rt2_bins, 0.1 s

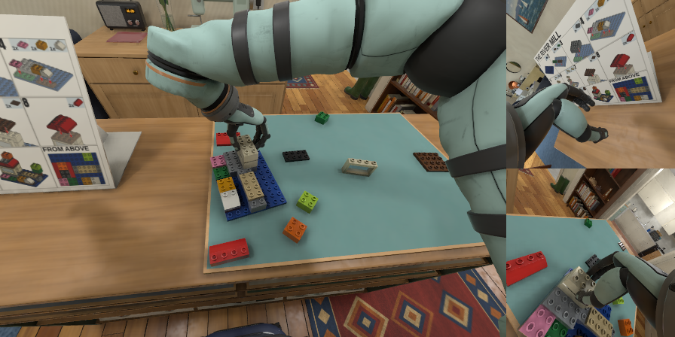R 541 -54 74, 0 0 -100, 21 -98 0, 25, tips 13 19 104, 18 57 105, 4 57 105. L 436 321 152, 0 0 -100, -77 -64 0, 44, tips 12 -11 104, 18 -67 105, 3 -67 105. Base. Head -9 32. Camera 248 -12 348, 63 -13 -77, -14 -99 5

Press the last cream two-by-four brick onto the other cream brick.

0 128 128 127 128 128 128 222 128 128 128 128 128 128 128 128 128 128 128 128 128 128 128 115 128 128 128 128 128 128 128 128 128 128 128 128 128 128
